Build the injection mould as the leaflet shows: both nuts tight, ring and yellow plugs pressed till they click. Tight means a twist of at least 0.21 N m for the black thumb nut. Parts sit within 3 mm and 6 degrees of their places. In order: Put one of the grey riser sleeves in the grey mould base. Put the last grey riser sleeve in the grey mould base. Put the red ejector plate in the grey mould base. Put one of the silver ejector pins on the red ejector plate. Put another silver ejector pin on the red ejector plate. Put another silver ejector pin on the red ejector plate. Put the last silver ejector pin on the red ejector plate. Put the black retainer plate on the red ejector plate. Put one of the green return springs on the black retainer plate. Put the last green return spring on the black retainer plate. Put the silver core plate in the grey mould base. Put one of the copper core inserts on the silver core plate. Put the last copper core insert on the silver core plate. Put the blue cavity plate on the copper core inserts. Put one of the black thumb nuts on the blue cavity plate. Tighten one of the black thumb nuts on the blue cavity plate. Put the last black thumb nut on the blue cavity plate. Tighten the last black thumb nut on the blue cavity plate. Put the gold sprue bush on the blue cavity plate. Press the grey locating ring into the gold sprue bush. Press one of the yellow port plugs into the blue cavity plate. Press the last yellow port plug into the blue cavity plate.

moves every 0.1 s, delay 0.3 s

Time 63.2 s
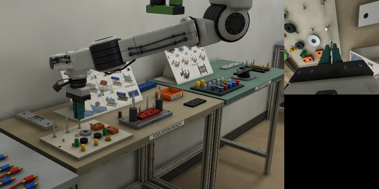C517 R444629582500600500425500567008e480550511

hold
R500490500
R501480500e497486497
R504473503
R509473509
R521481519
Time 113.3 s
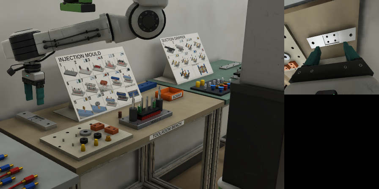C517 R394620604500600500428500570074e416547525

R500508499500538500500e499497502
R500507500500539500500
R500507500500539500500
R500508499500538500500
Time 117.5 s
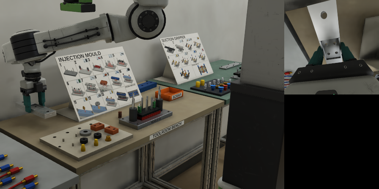C517 R394629603500600500565500576056e416548527

B486483508
B483478510
B480474512
B476470515
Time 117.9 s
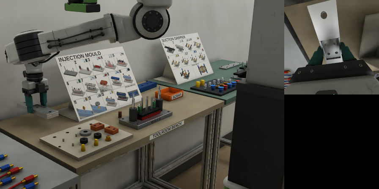C517 R397629602500600500564500577056e420548526

B473466517
B471463518
B469460519
B467457520
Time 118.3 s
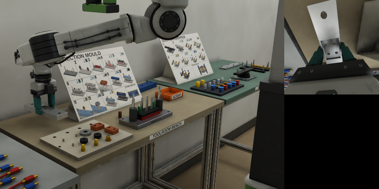C517 R408629597500600500561500580056e432548523

B465456521
B464455522
B464454523
B464454522
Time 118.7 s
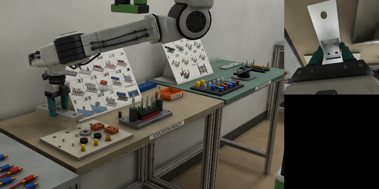C517 R423629592500600500556500583056e452548519

B465454521
B466455522
B467457521
B468460519
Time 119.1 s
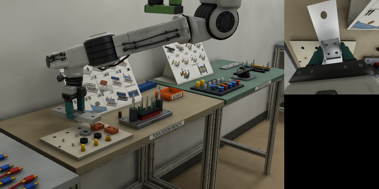C517 R442629587500600500550500587056e475548516

B470463518
B473466516
B476470515
B480474513
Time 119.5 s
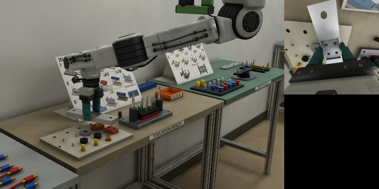C517 R458629583500600500544500590056e496548515

B483478510
B486482508
B490488506
B494493504
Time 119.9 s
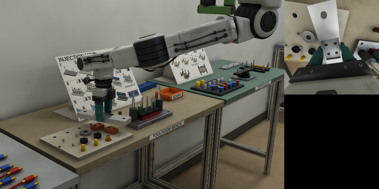C517 R470629581500600500540500592056e512548514

hold
hold
hold
hold
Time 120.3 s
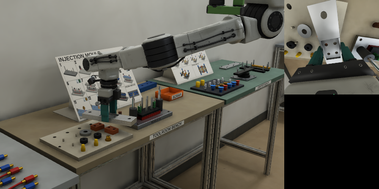C517 R474629580500600500539500592056e519548515

R513492499500493500500
R528486498500486500500
R542478501500478500500
R550473505500472499500e506488481
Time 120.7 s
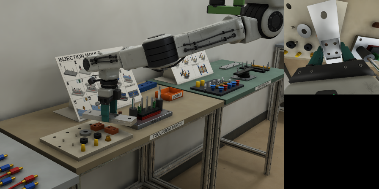C517 R474629581500600500538500593056e519548515

R553470511500468499500
R552469518500467499500
R546469528499466499500
R541469536499466499500
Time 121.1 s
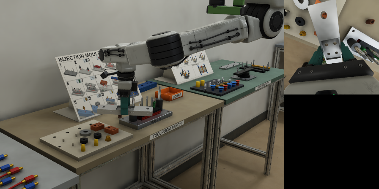C517 R493619582500600501502499600056e521545506

R534470543500467500500e484494536
R528472546500470500500e483492543
R520480541500476499500e486494540
R513490532500482499500
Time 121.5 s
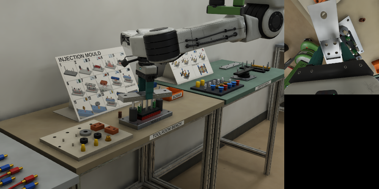C517 R512607594500600500453500588056e519542510

R506503519500490500500
R502513509500496500500
R501511503
hold
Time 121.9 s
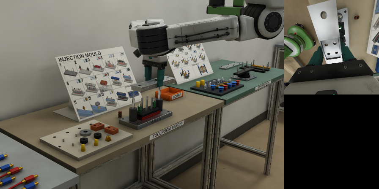C517 R519601610500600500427501568056e513540527

hold
hold
hold
hold
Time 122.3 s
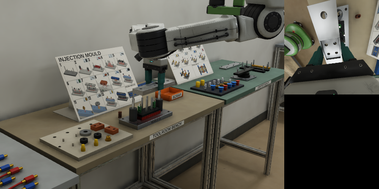C517 R520605611501600500425501567056e513543529

R500498499
hold
R501498499
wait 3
R494499505500499501500
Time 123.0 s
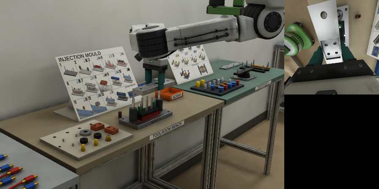C517 R520605611500600500426501567056e513543529

R488501511
R485502514
R485502514
R489500510
R494500506
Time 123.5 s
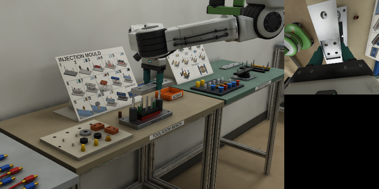C517 R517605613500600499425500566056e513543531

R497503502
R500508501
R501511500
R500513500
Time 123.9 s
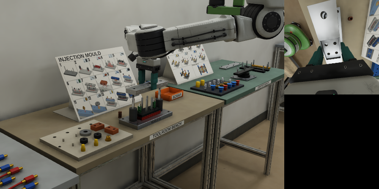C517 R512607618500600499425500566056e513544535

R500514500e502507500
R501516500e502507501
R501517500e502507501
R500518500e502509501
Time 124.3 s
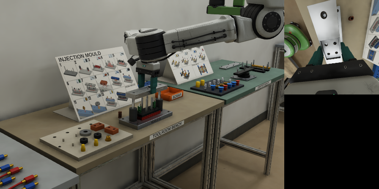C517 R512612618500600500425500566056e513547536

R500515500e502508501
R501510500e502507500
R500504499e501503500
hold
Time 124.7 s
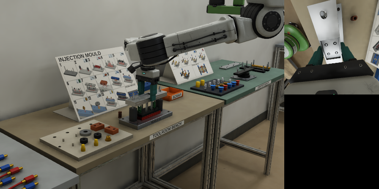C517 R512620618500600500425500566056e514551536

hold
hold
R501500500500500500510
R501500500500500500509
